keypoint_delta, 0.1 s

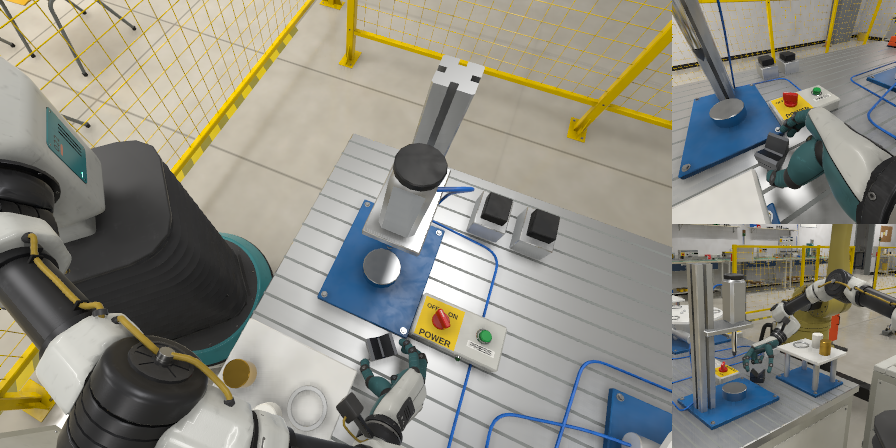R 89 675 45, -19 77 61, 93 -5 36, 64, tips 15 8 125, 23 87 126, 6 87 125, -10 40 66, -21 39 60. Camera 716, 0 90 43, 100 0 0

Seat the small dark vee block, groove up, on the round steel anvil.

R497510508496501499504501502t500498500i500500500m500501500r500500500l500500500
